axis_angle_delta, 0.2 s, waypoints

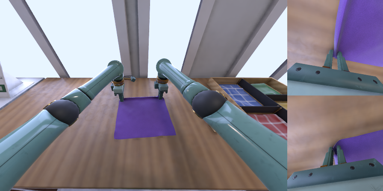R 692 -110 13, -2 0 -100, -100 -6 2, 13. L 672 141 13, -1 0 -100, -100 -7 1, 15. Base. Head 0 42. Camera 218 0 449, 74 0 -67, 0 -100 0

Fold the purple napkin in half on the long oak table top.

right position: 0.1 0.0 -0.4; rotation: 0.03 1.00 -0.07 0.1; gripper: 1.2
left position: 0.1 0.0 -0.2; rotation: 0.11 0.99 -0.09 0.2; gripper: 1.2
base: 0.0 0.0 0.0
head: 0.1 0.0
